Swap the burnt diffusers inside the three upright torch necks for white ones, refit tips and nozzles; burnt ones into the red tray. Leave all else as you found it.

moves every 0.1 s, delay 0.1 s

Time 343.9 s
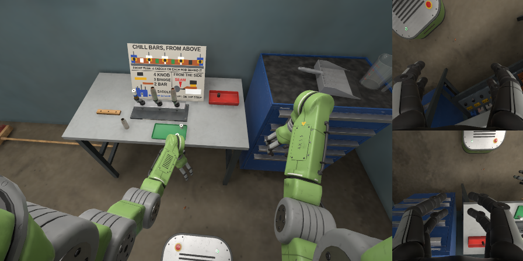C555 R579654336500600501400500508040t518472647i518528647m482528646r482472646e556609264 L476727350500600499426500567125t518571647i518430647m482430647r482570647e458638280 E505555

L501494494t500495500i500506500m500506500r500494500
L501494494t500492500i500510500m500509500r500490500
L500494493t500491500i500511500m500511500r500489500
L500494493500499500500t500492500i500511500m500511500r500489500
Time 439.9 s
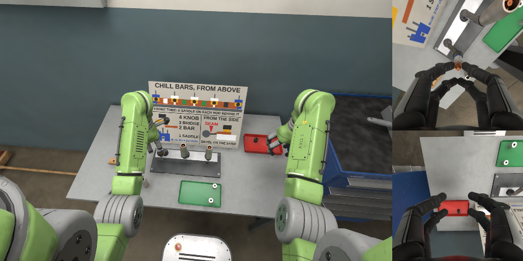C555 R579653336500600501400500508040t518472647i518528647m482528646r482472646e556607265 L453662347500600500546500411011t518514647i518487646m482495647r482507647e451620272 E505555

L498500502500517500500r500484492
L498500502501519500500
L499499502501520500500
L499500502500519500500
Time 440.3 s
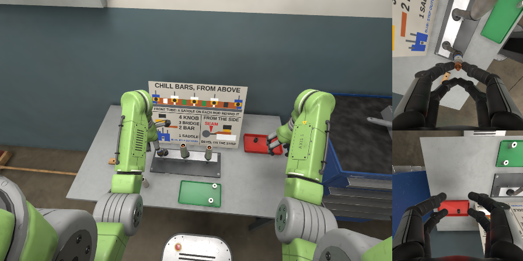C555 R579653336500600501400500508040t518472647i518528647m482528646r482472646e556608265 L453662348500600500523500403009t518513647i518488646m482495647r482506647e451620273 E505555

L499500503500519500500
L500500503500520500500
L500500503500520500500
L500501503500519500500
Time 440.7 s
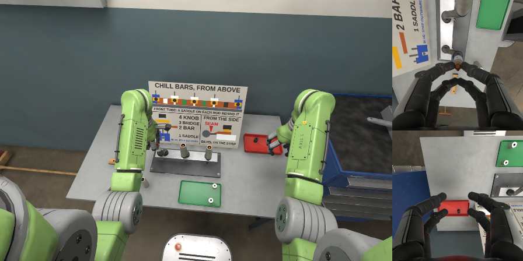C555 R579653336500600501400500508040t518472647i518528647m482528646r482472646e556608265 L453662349500600500493500400009t518513647i518488646m482495647r482506647e451618274 E505555

L500501503500519500500
L500500502500519500500
Re500501501 L501500502501519500500e500494501
L501500502501519500500
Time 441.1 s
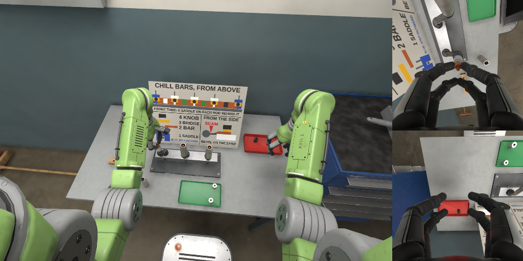C555 R579653336500600501400500508040t518472647i518528647m482528646r482472646e556608265 L453662351500600500465500406009t518512647i518488646m482495647r482506647e451617275 E505555

L501500502500519500500
L501499502500519500500
L501499502500519500500
L501500501500520500500
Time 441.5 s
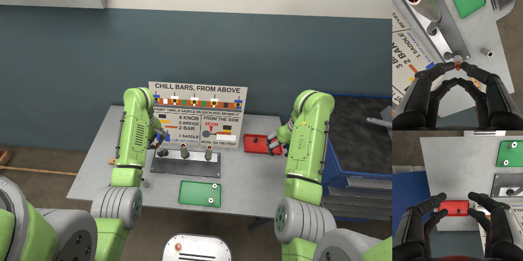C555 R579653336500600501400500508040t518472647i518528647m482528646r482472646e556608265 L454663352500600500439500421009t518513647i518488646m482495647r482506647e451615276 E505555

L502499501501520500500
L502499501501519500500
L502500501500519500500
L502500501500519500500
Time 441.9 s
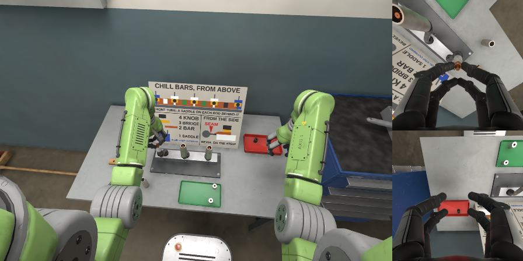C555 R579653336500600501400500508040t518472647i518528647m482528646r482472646e556608265 L455663353500600500418500442009t518512647i518487646m482495647r482506647e451614276 E505555

L502499500500519500500
L503499500500519500500
L503500500500520500500
L503500500500520499500
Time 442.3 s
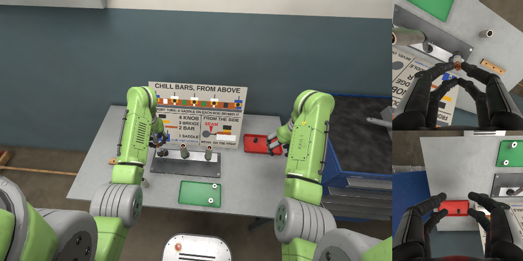C555 R579653336500600501400500508040t518472647i518528647m482528646r482472646e556608265 L456663353500600500405500469009t518512646i518487646m482495647r482506647e451612277 E505555

L503499499500519499500
L503499499500519500500
L503499499500519500500
L503499499501519500500
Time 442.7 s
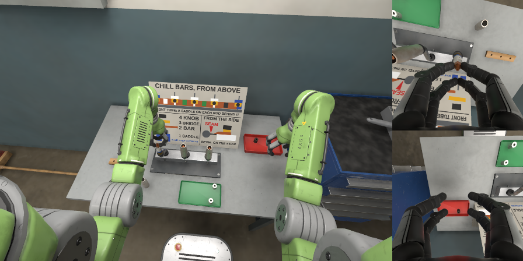C555 R579653336500600501400500508040t518472647i518528647m482528646r482472646e556608265 L458663353500600500400500498009t518512646i518487646m482495647r482506647e452611277 E505555

L503499498501519500500t500490495i500513495
L503499498500519500500
L503500498500520500500
L503500498500520500500e501504501
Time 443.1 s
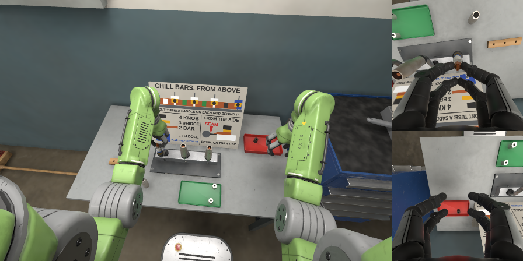C555 R579653336500600501400500508040t518472647i518528647m482528646r482472646e556608265 L459663353500600500404500527009t518512646i518487646m482495647r482506647e452610276 E505555

L503499498500519500500e501505501
L502499497500519500500
L502500497500519500500
L502500497500519500500
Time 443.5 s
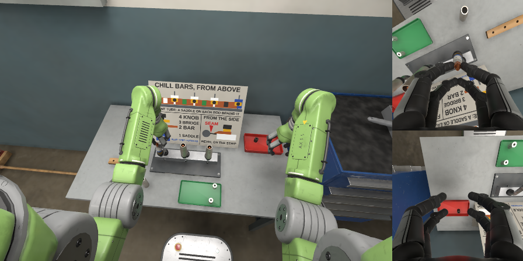C555 R579652336500600501400500508040t518472647i518528647m482528646r482472646e556608265 L460662352500600500416500555009t518512646i518487646m482495647r482506647e452610276 E505555

L502499497500519500500
L501499496500519500500
L501500496500519500500
L501500496500520500500
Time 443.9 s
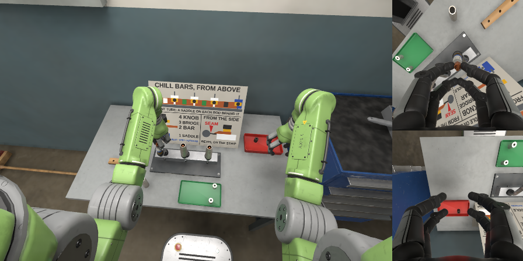C555 R579652336500600501400500508040t518472647i518528647m482528646r482472646e556608265 L461662351500600500436500577009t518512646i518487646m482495647r482506647e453609275 E505555

L501500496500520500500
L501499496500519500500
L501499496500519500500
L500500496500519500500
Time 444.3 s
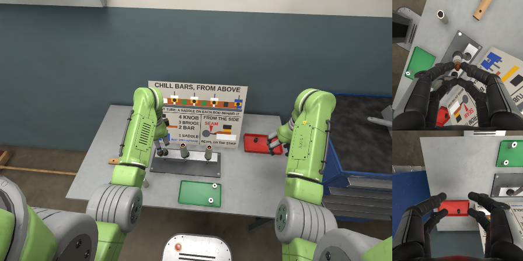C555 R579652336500600501400500508040t518472647i518528647m482528646r482472646e556608265 L462662350500600500461500592009t518512646i518487646m482495647r482506647e453608274 E505555

L500499496500519500500
L500499495500519500500
L499499495500519500500i501512495
L499500496500519500500
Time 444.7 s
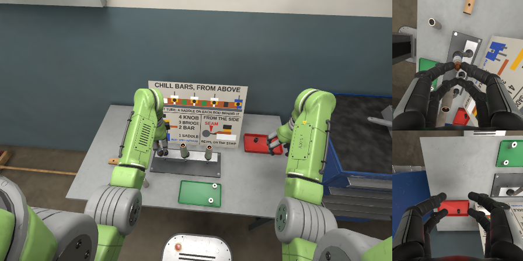C555 R579652336500600501400500508040t518472647i518528647m482528646r482472646e556608265 L462662349500600500490500599009t518512646i518487646m482495647r482506647e453607272 E505555

L499500496500520500500
L499499495500520500500
L498500496500519500500
L498500496500519500500
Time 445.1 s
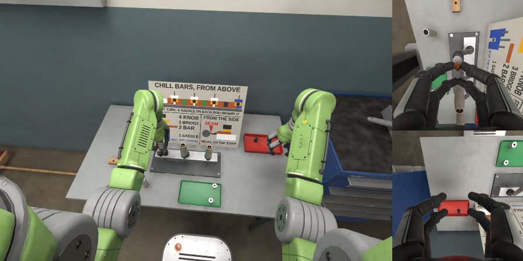C555 R579652336500600501400500508040t518472647i518528647m482528646r482472646e556608265 L462662347500600500520500598009t518512646i518487646m482495647r482506647e452605271 E505555

L498499496500519500500
L498500496500519500500
L498500496500519500500
L497500496500519500500
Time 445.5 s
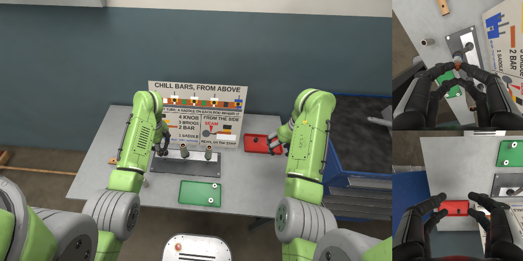C555 R579652336500600501400500508040t518472647i518528647m482528646r482472646e556608265 L461662346500600500548501588009t518512646i518487646m482495647r482506647e452606270 E505555

L497500496500519499500i501512496
L497500496500519500500
L496500496500519500500
L496500496500519500500
